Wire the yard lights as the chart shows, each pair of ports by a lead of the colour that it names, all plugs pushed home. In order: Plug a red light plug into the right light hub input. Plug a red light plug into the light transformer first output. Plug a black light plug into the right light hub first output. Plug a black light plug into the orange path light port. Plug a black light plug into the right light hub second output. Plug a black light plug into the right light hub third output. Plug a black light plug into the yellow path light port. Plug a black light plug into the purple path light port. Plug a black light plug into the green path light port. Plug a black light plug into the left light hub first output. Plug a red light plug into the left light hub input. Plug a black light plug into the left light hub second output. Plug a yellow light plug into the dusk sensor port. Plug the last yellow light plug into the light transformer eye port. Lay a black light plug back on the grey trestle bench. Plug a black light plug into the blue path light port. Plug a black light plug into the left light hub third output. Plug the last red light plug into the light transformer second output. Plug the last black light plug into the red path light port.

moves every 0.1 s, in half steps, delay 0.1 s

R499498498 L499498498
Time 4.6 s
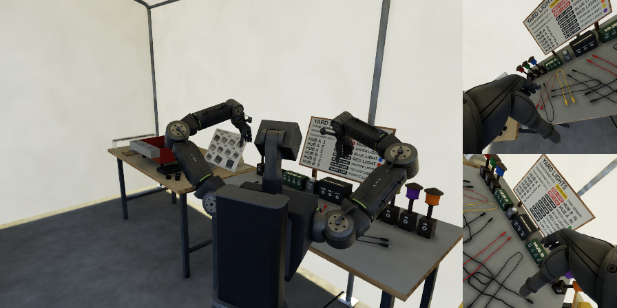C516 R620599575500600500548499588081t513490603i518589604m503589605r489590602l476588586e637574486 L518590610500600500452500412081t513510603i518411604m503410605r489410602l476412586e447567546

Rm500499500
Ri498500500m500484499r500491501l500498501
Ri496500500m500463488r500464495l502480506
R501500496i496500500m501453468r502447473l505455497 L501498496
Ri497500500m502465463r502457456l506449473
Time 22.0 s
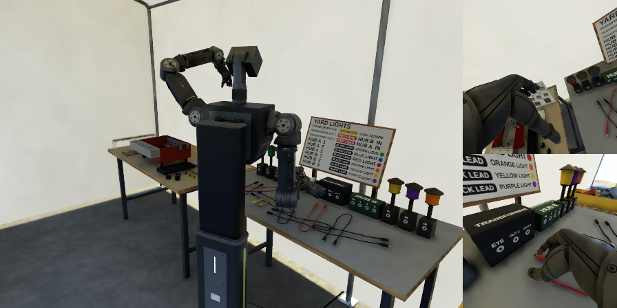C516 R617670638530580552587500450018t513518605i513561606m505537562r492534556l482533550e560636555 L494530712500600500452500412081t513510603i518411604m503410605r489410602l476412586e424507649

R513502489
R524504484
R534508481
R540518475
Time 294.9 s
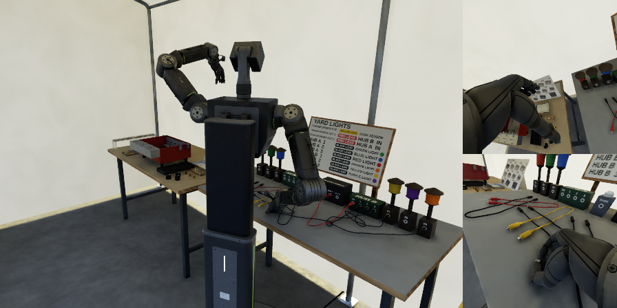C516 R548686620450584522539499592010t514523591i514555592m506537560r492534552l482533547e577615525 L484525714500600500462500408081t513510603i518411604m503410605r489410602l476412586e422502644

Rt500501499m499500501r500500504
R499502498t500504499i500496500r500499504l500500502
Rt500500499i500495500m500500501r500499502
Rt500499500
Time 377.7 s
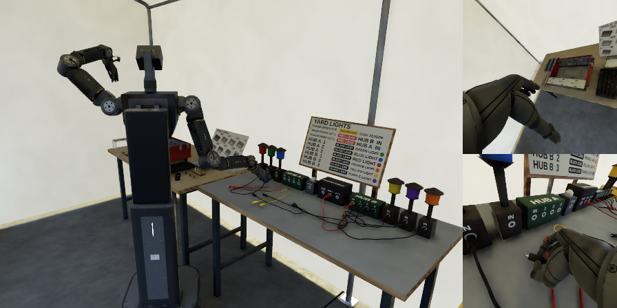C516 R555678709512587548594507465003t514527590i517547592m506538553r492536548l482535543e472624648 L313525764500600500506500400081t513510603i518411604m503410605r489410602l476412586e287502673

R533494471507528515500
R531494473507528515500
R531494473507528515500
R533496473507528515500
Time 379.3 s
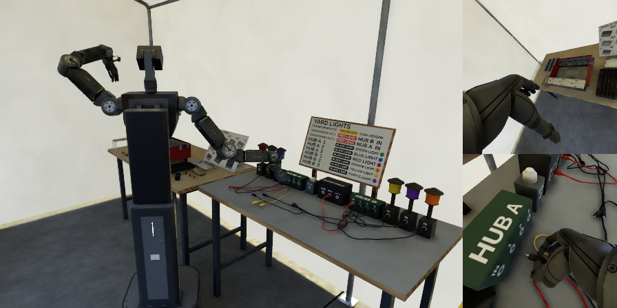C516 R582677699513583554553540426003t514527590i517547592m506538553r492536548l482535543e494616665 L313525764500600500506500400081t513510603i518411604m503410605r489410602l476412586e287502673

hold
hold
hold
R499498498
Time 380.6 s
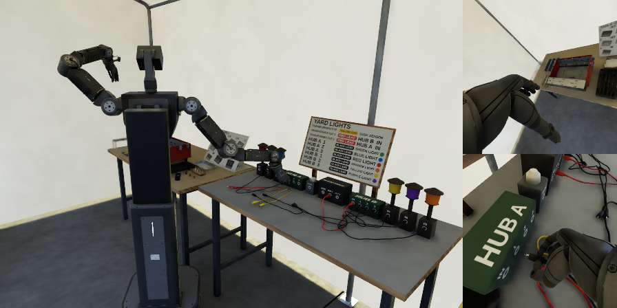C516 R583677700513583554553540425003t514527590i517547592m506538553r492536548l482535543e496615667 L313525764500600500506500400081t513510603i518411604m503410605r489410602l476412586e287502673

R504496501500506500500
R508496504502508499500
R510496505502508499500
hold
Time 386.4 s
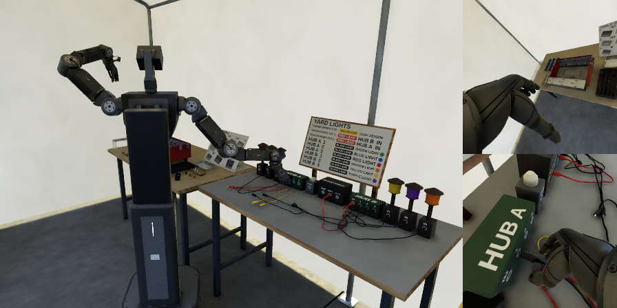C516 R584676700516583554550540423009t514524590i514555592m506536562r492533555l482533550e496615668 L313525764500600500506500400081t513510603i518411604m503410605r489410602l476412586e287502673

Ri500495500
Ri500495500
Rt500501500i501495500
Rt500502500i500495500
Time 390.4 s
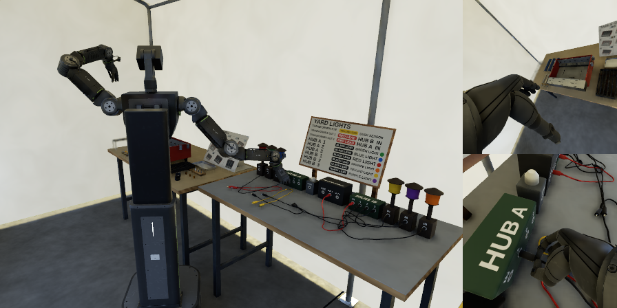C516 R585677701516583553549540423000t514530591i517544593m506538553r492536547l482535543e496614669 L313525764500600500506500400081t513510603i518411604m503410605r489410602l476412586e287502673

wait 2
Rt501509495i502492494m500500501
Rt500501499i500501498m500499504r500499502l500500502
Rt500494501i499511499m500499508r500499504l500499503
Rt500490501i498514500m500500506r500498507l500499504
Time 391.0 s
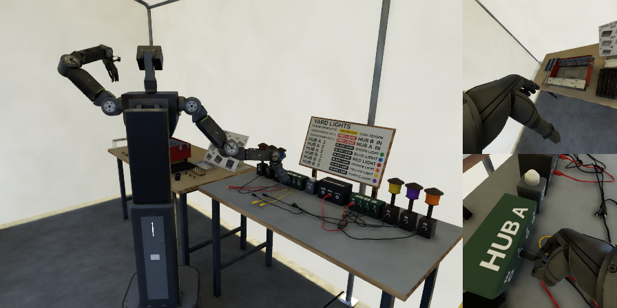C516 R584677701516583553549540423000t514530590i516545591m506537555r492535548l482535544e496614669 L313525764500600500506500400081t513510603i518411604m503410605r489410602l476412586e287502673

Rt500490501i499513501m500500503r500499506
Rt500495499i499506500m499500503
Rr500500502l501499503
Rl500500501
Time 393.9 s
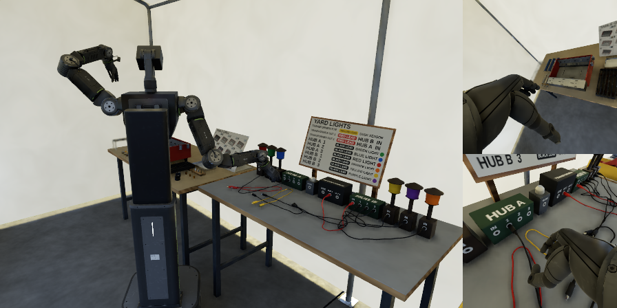C516 R563667689502585553586525456015t514520590i514559591m505536562r492534556l482533550e475620639 L313525764500600500506500400081t513510603i518411604m503410605r489410602l476412586e287502673

R465498494500464487500
R465500496500464487500
R466500498502464487500
R465500501502464487500
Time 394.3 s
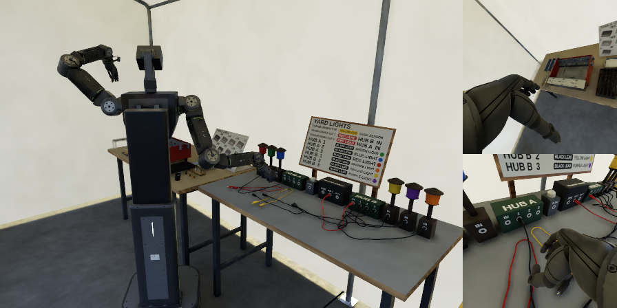C516 R556667688498586552595517476015t514520590i514559591m505536562r492534556l482533550e471617631 L313525764500600500506500400081t513510603i518411604m503410605r489410602l476412586e287502673

R465502501503464489500
R465504501503464489500
R465504501503462489500
R465502503503462489500
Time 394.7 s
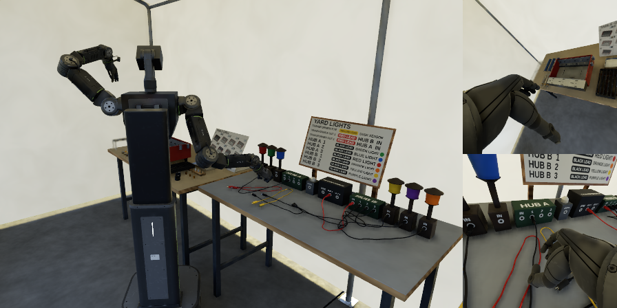C516 R549668688492586551600509500015t514520590i514559591m505536562r492534556l482533550e470611622 L313525764500600500506500400081t513510603i518411604m503410605r489410602l476412586e287502673

R465500503503462491500
R468498504504462492500
R467500502504462492500e534450468
R469500501505462494500e528458476
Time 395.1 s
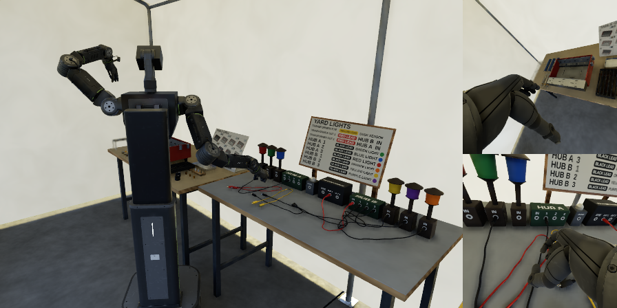C516 R543668689487585550598503520015t514520590i514559591m505536562r492534556l482533550e472605617 L313525764500600500506500400081t513510603i518411604m503410605r489410602l476412586e287502673

R469502501503462497500e519474486
R470502503503462497500e507492496
R466504505502462499500e493510504
R464502505502462499500e485520511
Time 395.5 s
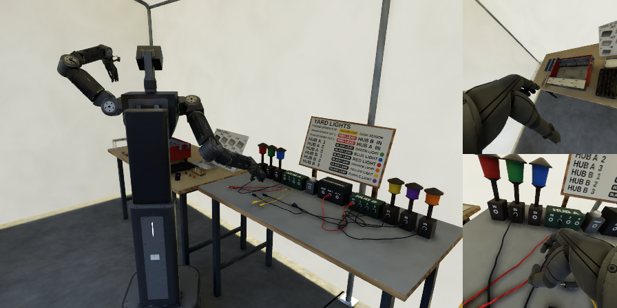C516 R537669689477585547590499544015t514520590i514559591m505536562r492534556l482533550e476600614 L313525764500600500506500400081t513510603i518411604m503410605r489410602l476412586e287502673

R464502505502460499500e487518512
R464504505500460500500e497512509
R466508505500460500500
R468510504500462500500
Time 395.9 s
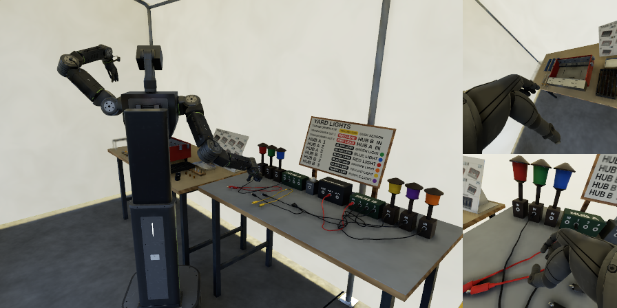C516 R531669689468585542578499562015t514520590i514559591m505536562r492534556l482533550e474603616 L313525764500600500506500400081t513510603i518411604m503410605r489410602l476412586e287502673

R468510504500462500500
R466512506500462500500
R464514507500460500500
R464516507501460502500
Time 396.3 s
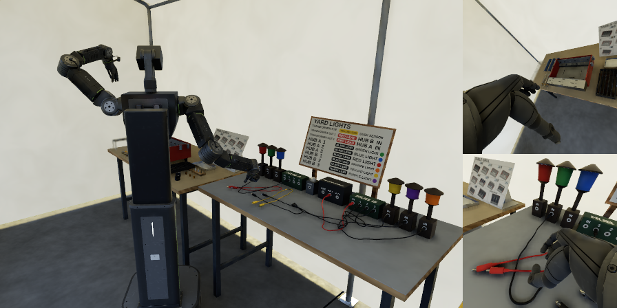C516 R525671690460585533562499578015t514520590i514559591m505536562r492534556l482533550e475604618 L313525764500600500506500400081t513510603i518411604m503410605r489410602l476412586e287502673

R464518507499462503500
R467520508498462501500
R469518508500466500500
R475516506500470500500
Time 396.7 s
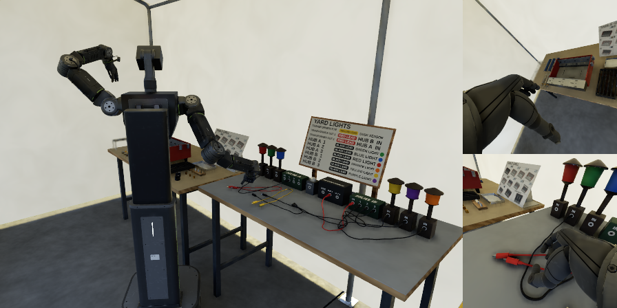C516 R518674691452585523542499591015t514520590i514559591m505536562r492534556l482533550e478605621 L313525764500600500506500400081t513510603i518411604m503410605r489410602l476412586e287502673

R481512506500478500500
R487508504500484500500
R490506503500490500500
hold
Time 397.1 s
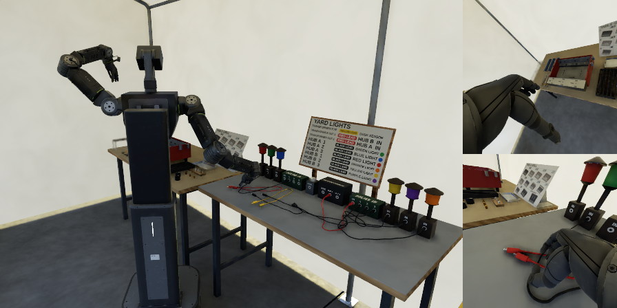C516 R514677692450585515527499596015t514520590i514559591m505536562r492534556l482533550e481607624 L313525764500600500506500400081t513510603i518411604m503410605r489410602l476412586e287502673

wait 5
R502500499
hold
hold
R500500500
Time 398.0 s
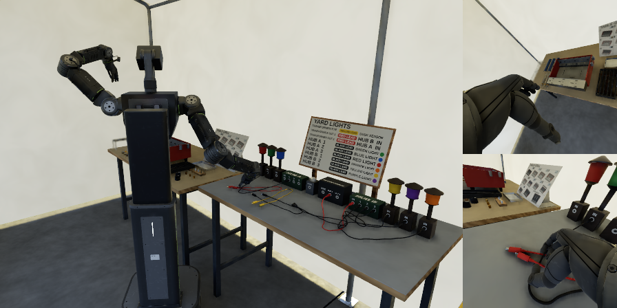C516 R514677692449585514526499597015t514520590i514559591m505536562r492534556l482533550e481607624 L313525764500600500506500400081t513510603i518411604m503410605r489410602l476412586e287502673

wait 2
R497500503i500499500
R494500506t500502500i500498500
R487500511500502500500t500503499i500497499m500500499
R481502512500504500500t500502500i500498500m500501500
R476508516
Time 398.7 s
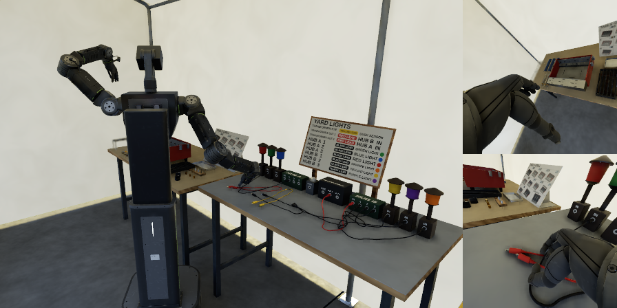C516 R513677693449585514526499597013t514521590i514557591m505536562r492534556l482533550e481607624 L313525764500600500506500400081t513510603i518411604m503410605r489410602l476412586e287502673

R476516516500504500500t500503499i500496499m500500498r500500498l500500499
R478522515t500501500i500500501m500499500r500501500l500499500
R481526514500504500500t500502499i500497499l501500500
R487530511t500500501i500500501m500500501r500500501l500500501
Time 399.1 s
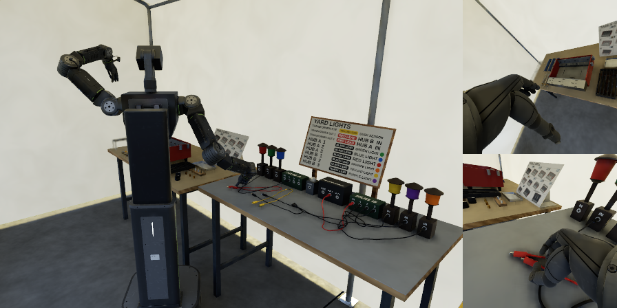C516 R509680696450585515528499596009t514524590i515555591m505536561r492534555l482533549e479609624 L313525764500600500506500400081t513510603i518411604m503410605r489410602l476412586e287502673

R489532506t500501500i500497499
R490526495500498500500t500500501i500501500
R489516485500494500500
R491508480
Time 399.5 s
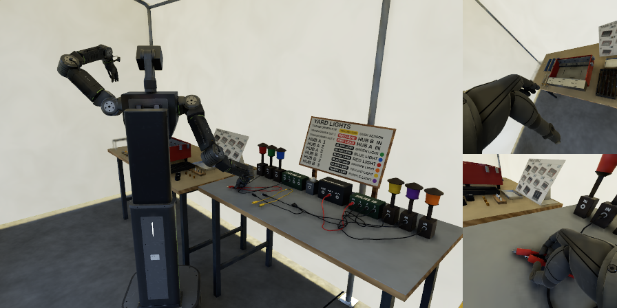C516 R507685697450585516529499596008t514525590i515554591m505536562r492534556l482533550e477611627 L313525764500600500506500400081t513510603i518411604m503410605r489410602l476412586e287502673

R495504483500494500500
hold
Ri500499501
R499500498
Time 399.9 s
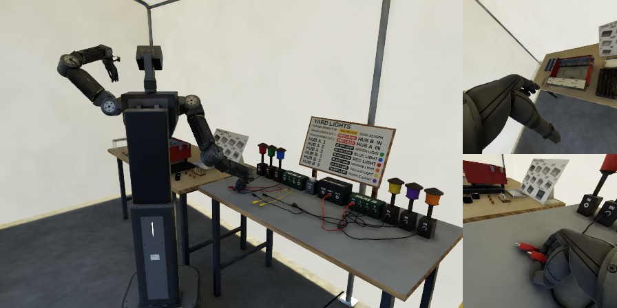C516 R506686695449585514526499597009t514525591i515556591m505536562r492534556l482533550e476611626 L313525764500600500506500400081t513510603i518411604m503410605r489410602l476412586e287502673

hold
Ri500499500
hold
Rr499500500
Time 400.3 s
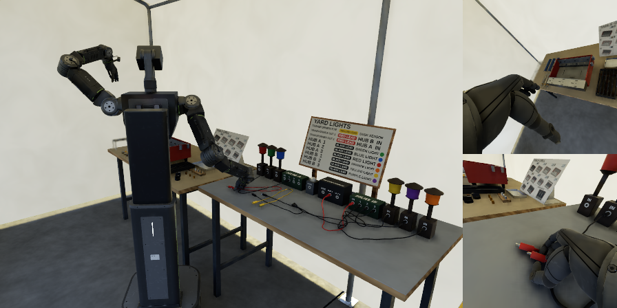C516 R506686695449585514526499597009t514524591i515555592m505536562r492534556l482533550e476611626 L313525764500600500506500400081t513510603i518411604m503410605r489410602l476412586e287502673

hold
Ri500499499
hold
R499502498
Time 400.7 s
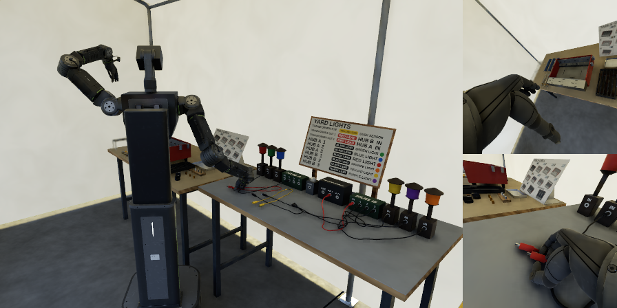C516 R506686695449585514526499597008t514524591i515554592m505536562r491534556l482533550e476611626 L313525764500600500506500400081t513510603i518411604m503410605r489410602l476412586e287502673

hold
Rt500502500i500497500r501500500
Rt500504500i500495500
Rt500504500
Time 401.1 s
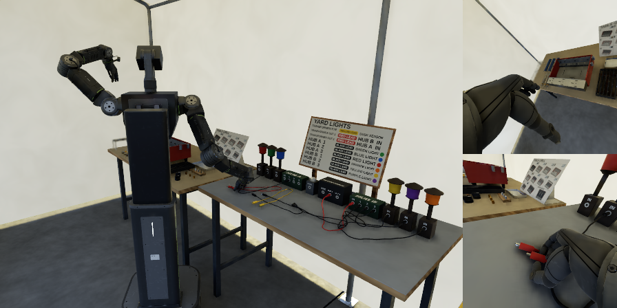C516 R506686695449585514526499597006t514526591i515552592m505536562r492534556l482533550e476611626 L313525764500600500506500400081t513510603i518411604m503410605r489410602l476412586e287502673

Rt500503500i500495500
Rt500497500i500497500
Rt500500499i500497499l501500499
Rt501504497i501495497m500500498r500500498l501500498
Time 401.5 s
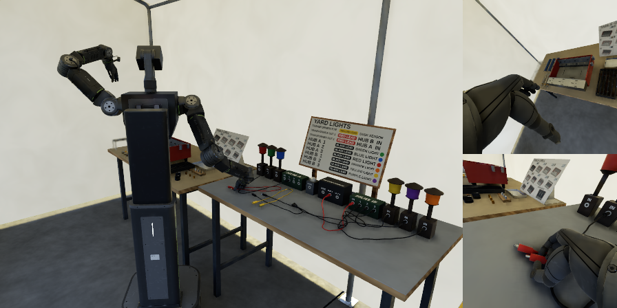C516 R506686695449585514526499597004t514526591i515549592m505536562r492534555l482533550e476611626 L313525764500600500506500400081t513510603i518411604m503410605r489410602l476412586e287502673

Rt501508497i501493497m500500497
Ri501494497r500500497l500500498
Ri501494497m500500497l500500498
R500502500r500500498
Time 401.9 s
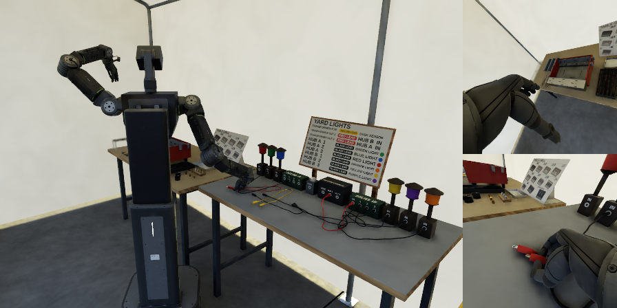C516 R506686694449585514526499597002t515528590i515548591m505536559r492534553l482533548e476611626 L313525764500600500506500400081t513510603i518411604m503410605r489410602l476412586e287502673

Rt501507497m500500497r500500498l501500498
Rr500500498
hold
R500500500m500500498r500500498l500500498
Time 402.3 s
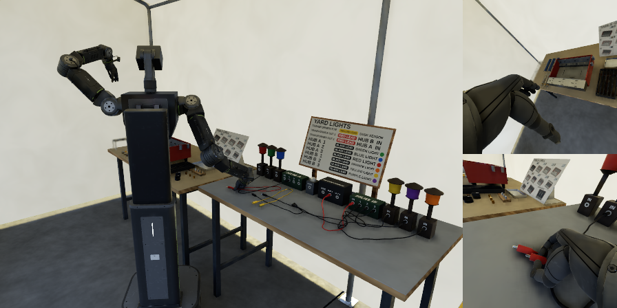C516 R506686695449585514526499597002t515528590i515548591m505536556r492534551l483533546e476611626 L313525764500600500506500400081t513510603i518411604m503410605r489410602l476412586e287502673

hold
hold
Ri501493497m500501499r499501498l500501499
hold
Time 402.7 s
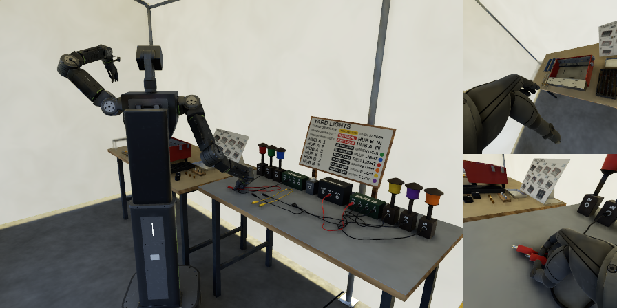C516 R506686695449585514526499597002t515528590i515548591m505536554r492534549l483533544e476611626 L313525764500600500506500400081t513510603i518411604m503410605r489410602l476412586e287502673

hold
R500494500
R500484500
R501468497
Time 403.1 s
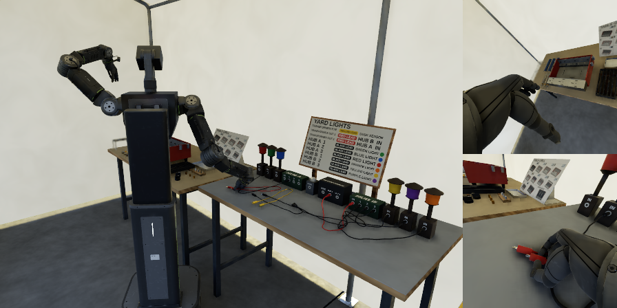C516 R505686695449585514526499597002t515528590i515548591m505537553r491534548l482534543e476611626 L313525764500600500506500400081t513510603i518411604m503410605r489410602l476412586e287502673

R503456497500502500500
R510450499500512500500m500501499r500501499l500501499
R517454501501522502500
R521464502501528502500
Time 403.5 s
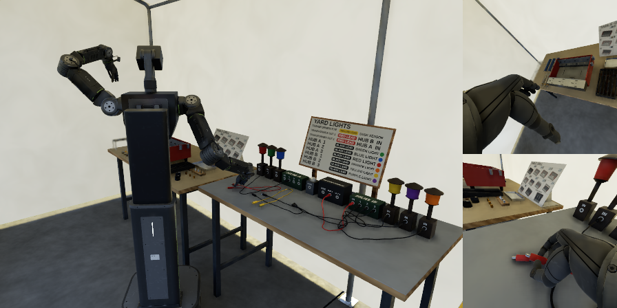C516 R507679695450585516529500596003t515528590i515548591m505538553r491535547l482535543e476608622 L313525764500600500506500400081t513510603i518411604m503410605r489410602l476412586e287502673

R525476500500532500500
R523484501500532500500
R524488503500534500500
R526490502502532499500
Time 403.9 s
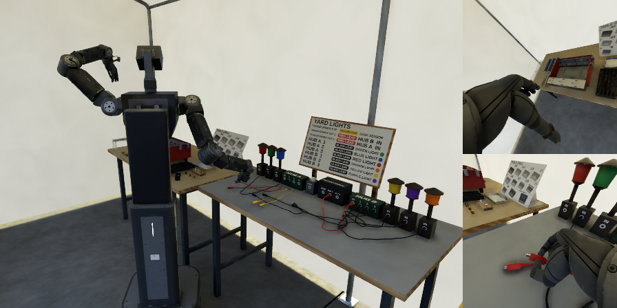C516 R511674695454585526549500587003t515528590i515548591m505538553r492535547l482535543e473606618 L313525764500600500506500400081t513510603i518411604m503410605r489410602l476412586e287502673

R528492502502532499500
R527494500500532500500
R528494502500534500500
R528496502500534500500
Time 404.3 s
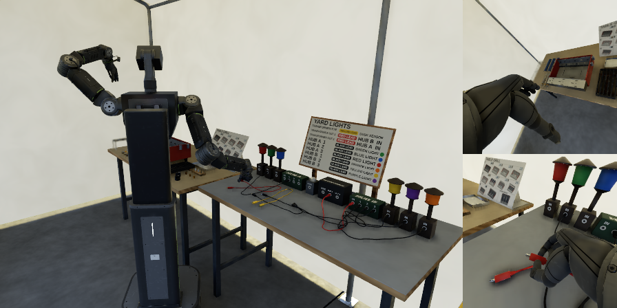C516 R516673696459585533563500578003t515528590i515548591m505538553r492535547l482535543e471606618 L313525764500600500506500400081t513510603i518411604m503410605r489410602l476412586e287502673

R527498500502534499500
R527498500502532499500
R527498500501532497500
R527500500499532498500
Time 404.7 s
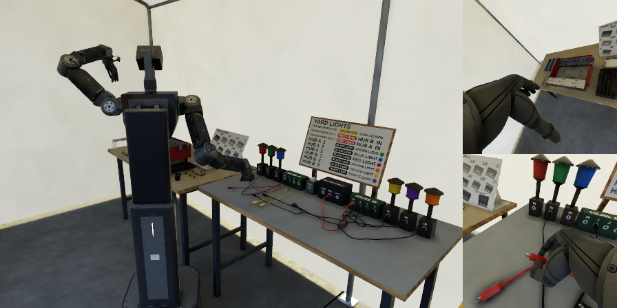C516 R521672696467585541577500563003t515528590i515548591m505538553r492535547l482535543e469607617 L313525764500600500506500400081t513510603i518411604m503410605r489410602l476412586e287502673

R527500498499532498500
R529500497499532498500
R529500497501534497500
R529500499501534497500
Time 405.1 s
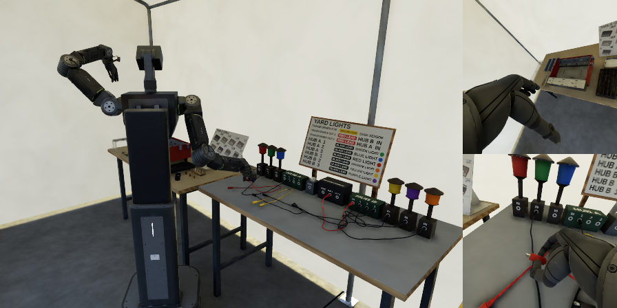C516 R526672696476585547588499547003t515528590i515548591m505538553r492535547l482535543e466609618 L313525764500600500506500400081t513510603i518411604m503410605r489410602l476412586e287502673

R531500499501534497500
R531500499499532498500
R531500499499532496500
R531500499499532496500
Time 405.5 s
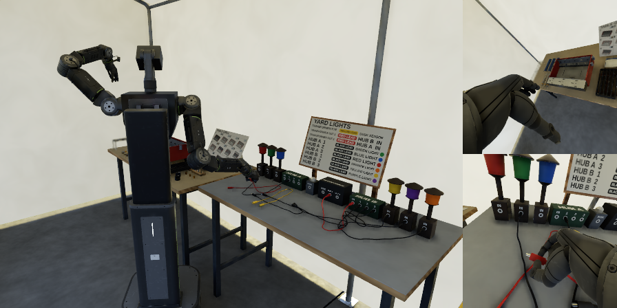C516 R532672697488585551596497526003t515528590i515548591m505538553r492535547l482535543e458616625 L313525764500600500506500400081t513510603i518411604m503410605r489410602l476412586e287502673

R530502497499532496500e468532544
R528502495499534496500e475526539
R529502497499534496500e480524538
R529500497499534496500e482524541
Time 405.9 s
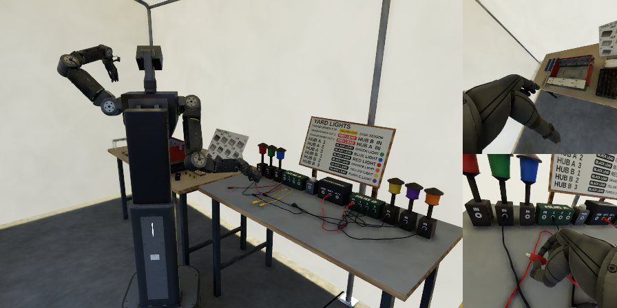C516 R537672696499585552599496509003t515528590i515548591m505538552r492535547l482535543e454620630 L313525764500600500506500400081t513510603i518411604m503410605r489410602l476412586e287502673

R534500500499532496500e487524546
R535500499499532496500e492522549
R536500501499532496500e495522550
R534500502499532496500e495522552
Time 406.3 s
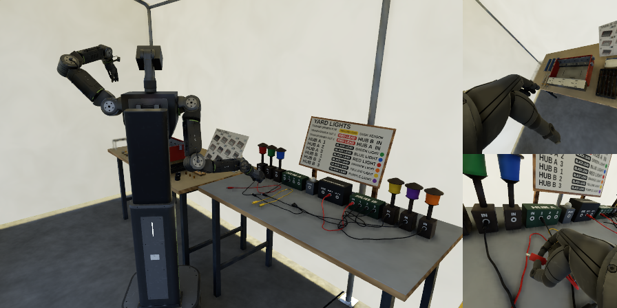C516 R543673696510585551599494490002t515528590i515548591m505538552r492535547l482535543e452624637 L313525764500600500506500400081t513510603i518411604m503410605r489410602l476412586e287502673

R531502505499532496500e498520553
R533502506498534494500e502518554
R533502506496534495500e507516555
R535500506496534495500e511514555
